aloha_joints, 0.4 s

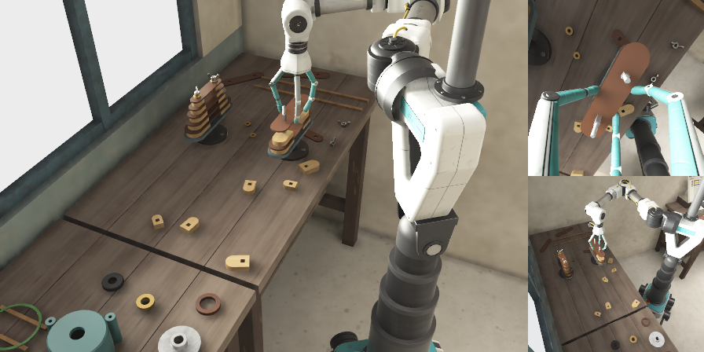R joints 86 129 -91 121 -90 83 28, 171 -545 140, 1 0 -100, -81 59 -1, 65, tips 0 -42 199, 33 19 199, -32 19 200. Torso joints 360. Base. Camera 481 841 1051, -12 -77 -63, -98 17 -3
[1.508, 2.254, -1.582, 2.110, -1.571, 1.452, 0.484, 0.37, 0.000, -0.042, 0.199, 0.033, 0.019, 0.199, -0.032, 0.019, 0.200, 0.360, 0.000, 0.000, 0.000]

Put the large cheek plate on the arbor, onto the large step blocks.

[1.516, 2.241, -1.687, 2.102, -1.626, 1.367, 0.492, 0.29, 0.000, -0.038, 0.199, 0.032, 0.017, 0.199, -0.032, 0.016, 0.200, 0.361, 0.000, 0.000, 0.000]
